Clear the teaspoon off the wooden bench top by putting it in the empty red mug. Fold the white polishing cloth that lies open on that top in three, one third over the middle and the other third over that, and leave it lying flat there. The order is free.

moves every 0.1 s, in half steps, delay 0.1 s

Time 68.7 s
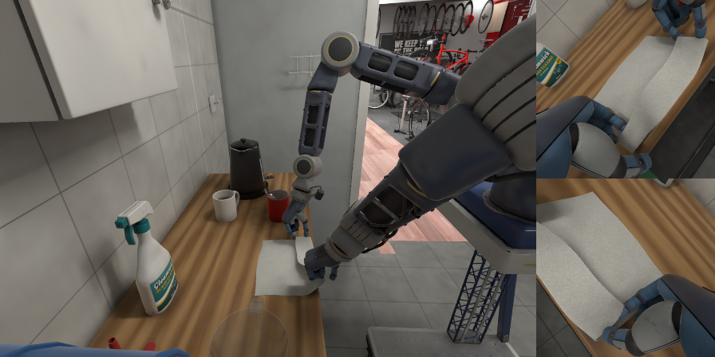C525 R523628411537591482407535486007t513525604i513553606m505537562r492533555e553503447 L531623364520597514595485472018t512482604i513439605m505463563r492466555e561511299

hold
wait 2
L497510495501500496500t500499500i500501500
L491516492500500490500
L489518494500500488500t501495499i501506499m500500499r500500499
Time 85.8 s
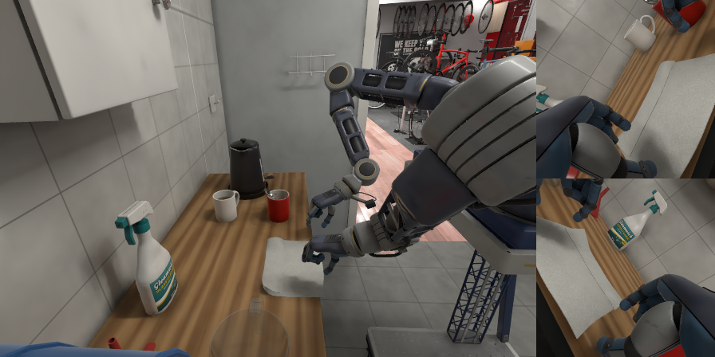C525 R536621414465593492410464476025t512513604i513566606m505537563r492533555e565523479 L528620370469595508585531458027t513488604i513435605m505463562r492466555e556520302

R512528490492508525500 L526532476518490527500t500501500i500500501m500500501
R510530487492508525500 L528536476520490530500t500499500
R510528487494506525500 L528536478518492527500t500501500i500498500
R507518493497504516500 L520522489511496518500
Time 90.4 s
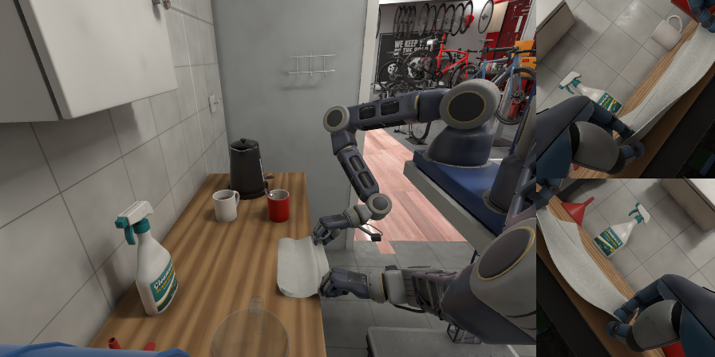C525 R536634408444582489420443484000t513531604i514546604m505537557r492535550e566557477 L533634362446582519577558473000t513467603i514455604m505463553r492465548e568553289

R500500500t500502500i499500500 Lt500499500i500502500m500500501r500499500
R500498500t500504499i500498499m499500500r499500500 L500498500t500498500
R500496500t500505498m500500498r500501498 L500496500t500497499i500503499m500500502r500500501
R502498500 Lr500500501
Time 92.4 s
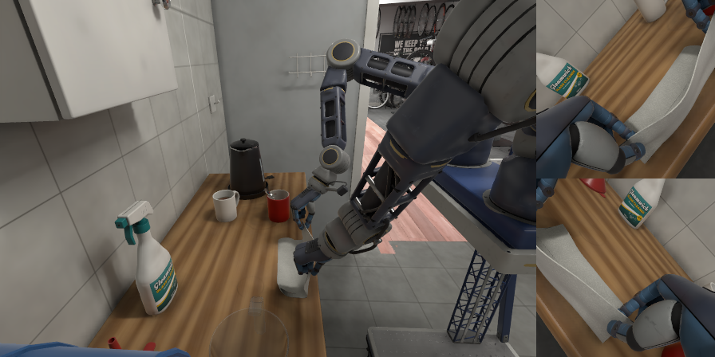C525 R524618408507599484401505486000t513533603i514545605m505537556r492535550e563508469 L522618363510598514596495472000t513469603i514455604m505463555r492464549e559502307

R467502503498500473500 L467502503498500473500
R482500499498498486500 L482500501
R496498499 L496500499499500496500
R502500500
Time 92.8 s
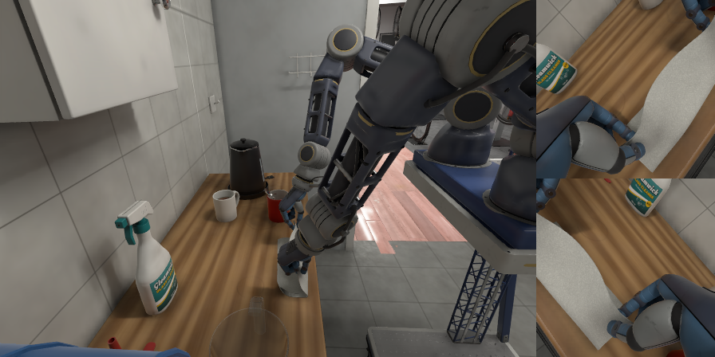C525 R519618409522596483403520485000t513533603i514545605m505537556r492535550e559499457 L517618364525596513594480472000t513468603i514455604m505463555r492464549e555497319

hold
hold
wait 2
R492508501501502496500 L492508501500500498500
R482512501499502494500 L483514503501500494500
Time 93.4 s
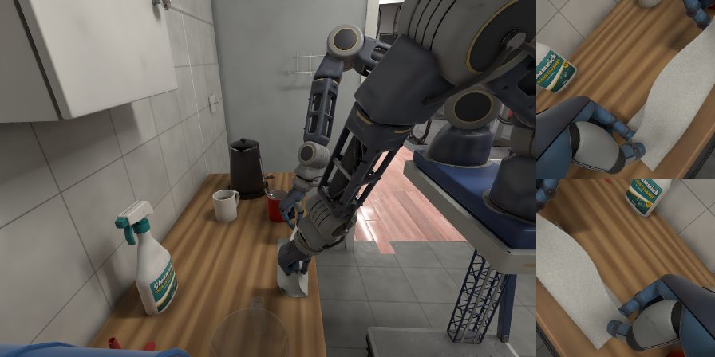C525 R519618409522596483403520485000t513533603i514545605m505537556r492535550e559499457 L517618364525596513594479472000t513468603i514455604m505463555r492464549e554496320

R477514502499500494500 L479516503499500494500
R479516503499500494500 L480516501499500494500
R480518501501500496500 L482516501
R480518501501500496500 L484518501501500496500
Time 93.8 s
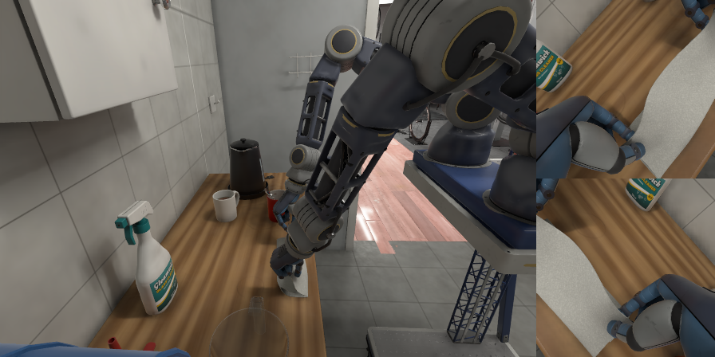C525 R514620409527595483404525486000t513533603i514545605m505537556r492535550e556500450 L513621364529595513593475472000t513468603i514455604m505463555r492464549e551499325

R484520501499500496500 L484520501499500496500
R486522502499500496500 L484520501499500496500
R486522502 L488522502
R488520500 L490522500
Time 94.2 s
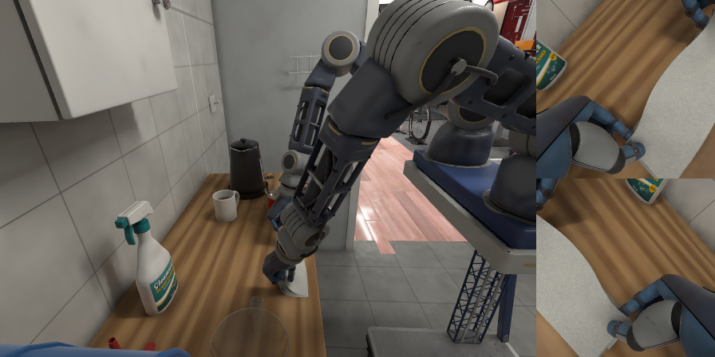C525 R510625410530594482405528486000t513533603i514545605m505537556r492535550e553503445 L509625364533594513592472472000t513468603i514455604m505463555r492464549e548503328

R496514501 L496514501500500500500
hold
hold
hold
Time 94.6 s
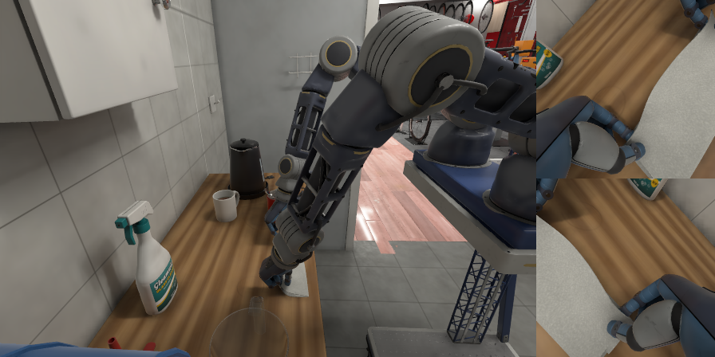C525 R509627410530594482405528486000t513533603i514545605m505537556r492535550e552506444 L507628365533594513592472472000t513468603i514455604m505463555r492464549e547506329

hold
R500502500t500503500 L498500500i500502499m500500501r500501501
R496502499t500499500i500502500m500500502r500499502 L496502499t500501500i500498500m500500502r500501503
R496500501t500495501i499505501m500498504r500499504 L496502499t499503501i499494501m500502504r500501505
R495500503t500491501i499508501m500498504r500499505 L496500497t500507501i499491501m500500506r500500505
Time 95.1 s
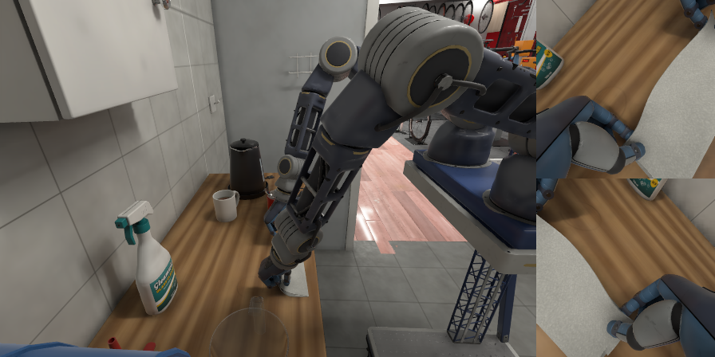C525 R508628410530594482405528486000t512533604i514547605m505537557r492534551e551506444 L507628365533594513592472472000t513469603i514454604m506463557r492465551e547506329

R495500503502500502500m500499503 L494500497500500502500r500501504
R495500503t500494500i499506500r500500502 L495500495501500504500t500506500i499494500
R494500509499500504500t500496500i500504500m500501501 L493500493501500504500t500504500i500496500
R494498513499500506500t500496500i500504500m500501501 L492500489499500504500t500504500i500496500
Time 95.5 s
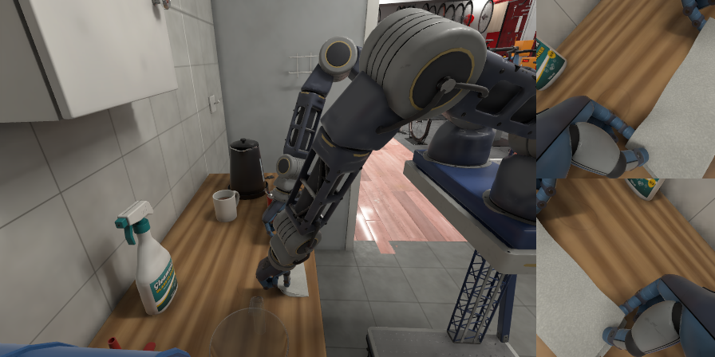C525 R506627411529594483405527486008t512524604i513554606m506535561r492534555e551506444 L505628364531594513592473472009t513476604i513446605m506463562r492467556e547506328

R493498519501500506500 L488498486499500506500
R491496519501500506500t500497500i500503500m500501501 L487496482501500506500t500503500i500497500
R491492521501500506500 L489492480501500506500
R495486519501500508500t501497500i500503500 L493486481501500508500t500503500i500498500
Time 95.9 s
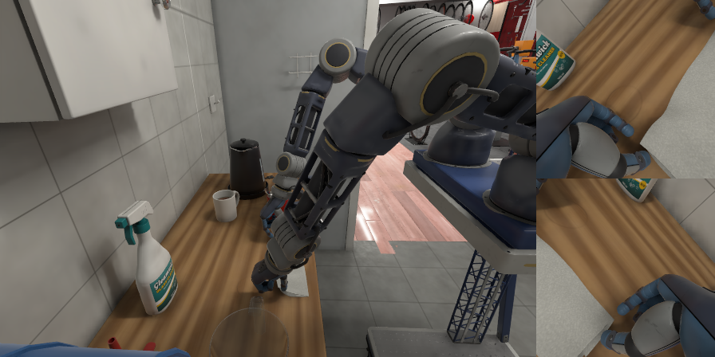C525 R504627415525595483404522486014t512521604i513558606m506536562r492534555e553507449 L502627360528595513593477472014t513479604i513442605m506463562r492467556e548507325

R500470512500500510500i500502500 L498468488500500510500
R507452507500500510500t500497500i500503500 L505450495502500511500t500503500i500497500
R514442504500500512500 L513442494502500512500
R523444506500500512500t500497500i500503500e539466545 L524444492500500512500t500505500i500495500
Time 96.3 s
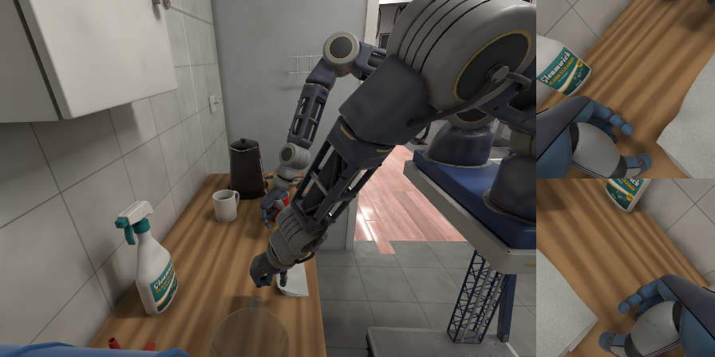C525 R504618417517597484402515486019t513518604i513561606m506537562r492534555e557503455 L502619358520597514595484472018t513482604i513439605m506463562r492467556e552503319

R541452513500500510500e544470552 L538452488500500510500
R554460517501500508500t500497500i500502500e546472552 L554460482500500510500t500505500i500495500
R560466518501500506500e548476552 L560464479501500508500
R562470520501500506500t500497500i500503500 L562466480501500508500t500505500i500495500
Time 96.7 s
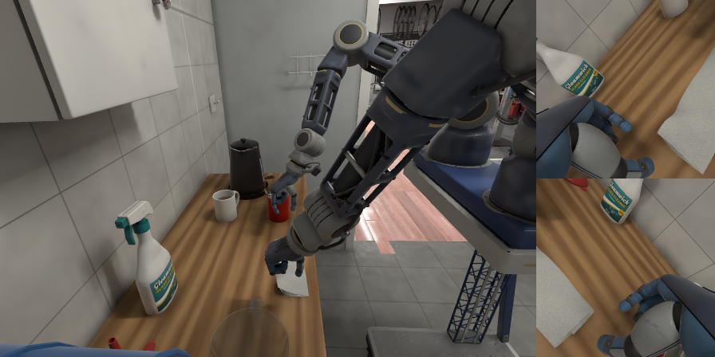C525 R513608420510598484401508486023t513515604i513564606m506537562r492534555e566496466 L511608355512598514596492472026t512487604i513434605m506463562r492467556e561494311

R562474528499498506500 L564466478501500508500e560478445
R559480536499500504500t500497500i500504500 L560468479503500509500e557482450
R555486545499500504500 L536482488e535488473
R551490551499500504500t500496500i500503500 L512496498e511496492
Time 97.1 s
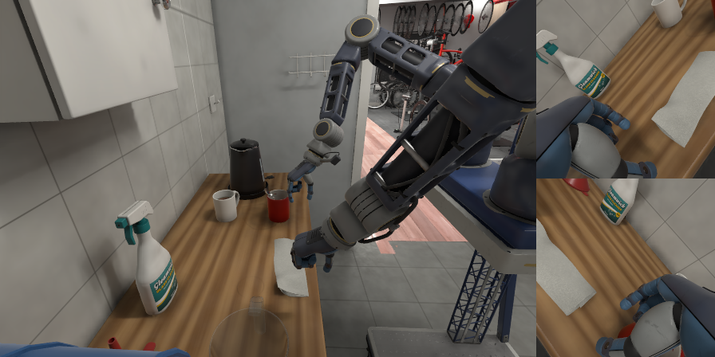C525 R526603427506599485401504486027t512512604i513567606m506537562r492534555e578492477 L523601350506599515596498472032t512491604i513430605m506463562r492467556e573488301

R550492553
R547494548502500502500
R527498531
R508500511
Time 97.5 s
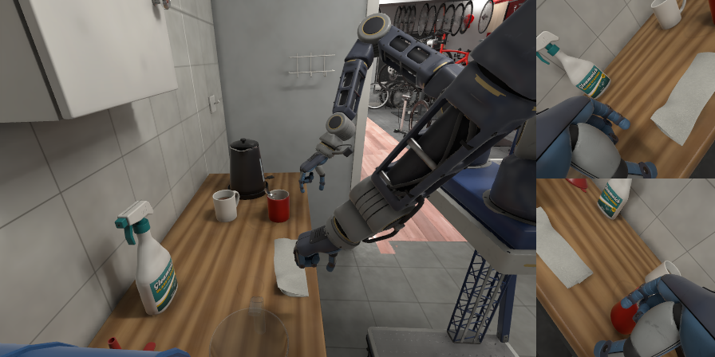C525 R535601438504599485401502486032t512509604i513569606m506537562r492534555e591490487 L524601350506599515596498472032t512491604i513430605m506463562r492467556e574488300

hold
L502500498
hold
hold
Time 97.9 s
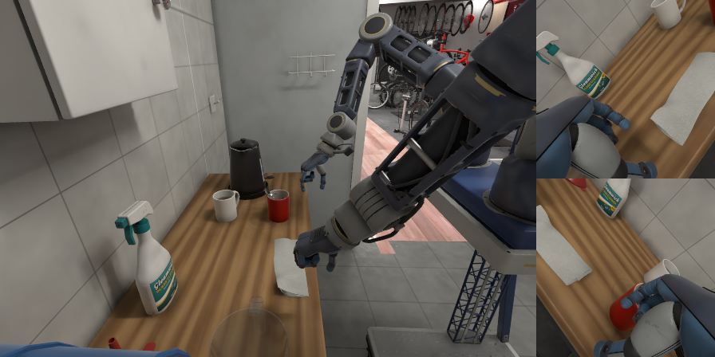C525 R536601439504599485401502486032t512509604i513569606m506537562r492534555e593490488 L524601350506599515596498472032t512491604i513430605m506463562r492467556e574488300

hold
L500502498
hold
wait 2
L479520517499500504500
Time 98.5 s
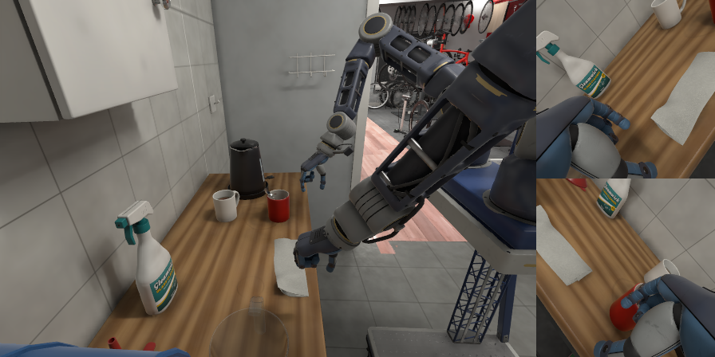C525 R536601438504599485401502486032t512509604i513569606m506537562r492534555e592490487 L523601350506599515596498472032t512491604i513430605m506463562r492467556e575488299

L454538533500500510500
L447546540500500510500
L447546538500500510500
L447544538500500512500
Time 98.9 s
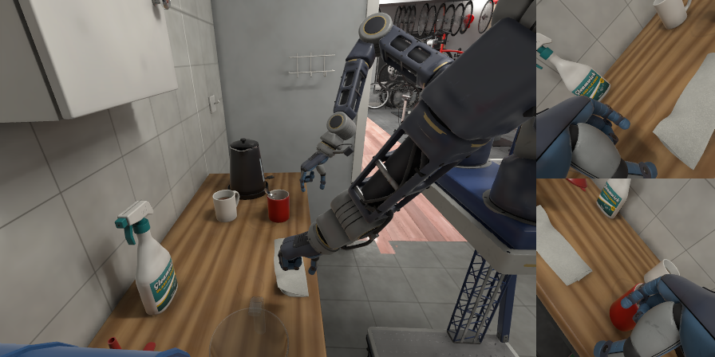C525 R536601438504599485401502486032t512509604i513569606m506537562r492534555e592490487 L514609357500599515596504472032t512491604i513430605m506463562r492467556e566496302

L448544536500500512500
L450546532500500510500e464568512
L459546528501500508500
L473544516501500506500
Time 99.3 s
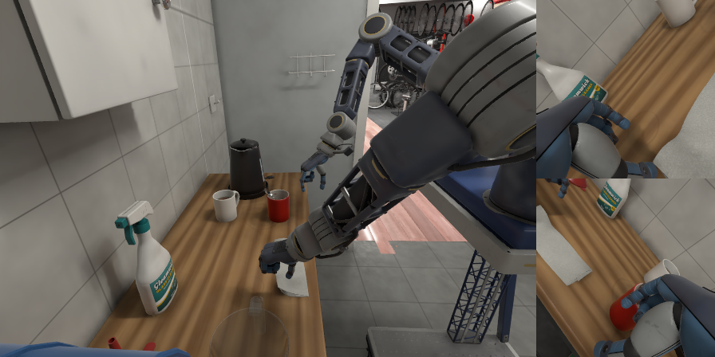C525 R536601438504599485401502486032t512509604i513569606m506537562r492534555e592490487 L502619364493599515595511472032t512491604i513430605m506463562r492467556e557510305

L487540506
L492530499
L494522499
L496518499
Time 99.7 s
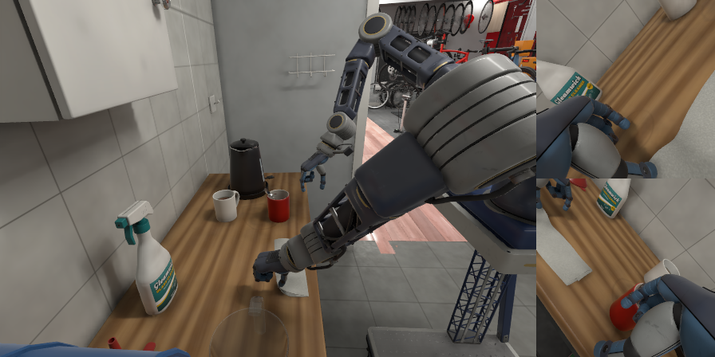C525 R536601438504599485401502486032t512509604i513569606m506537562r492534555e592490488 L498626365491598516595513472032t512491604i513430605m506463562r492467556e553520306

L496514499
L496512497
L496512497
L498508498
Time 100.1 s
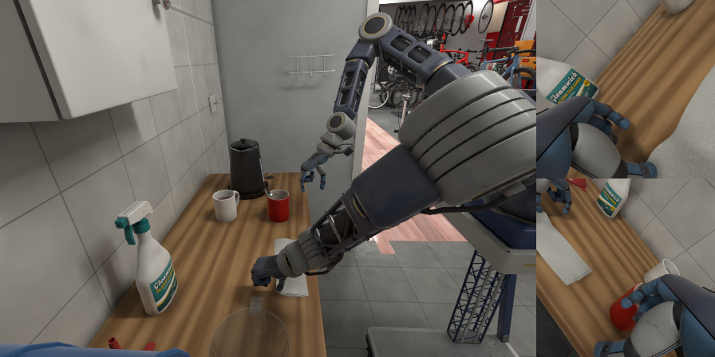C525 R536601438504599485401502486032t512509604i513569606m506537562r492534555e592490488 L497629365491598516595513472032t512491604i513430605m506463562r492467556e553523306

hold
hold
L502494500
L502486500
L504476501
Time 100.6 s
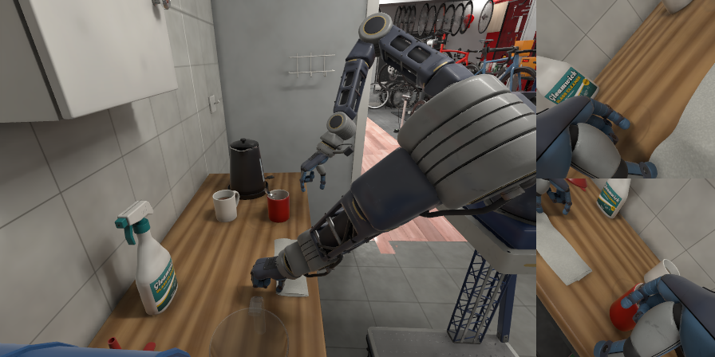C525 R536601438504599485401502486032t512509604i513569606m506537562r492534555e592490487 L497629365491598516595513472032t512491604i513430605m506463562r492467556e553524306

L506470501
L506464499
L506462499
L504474499
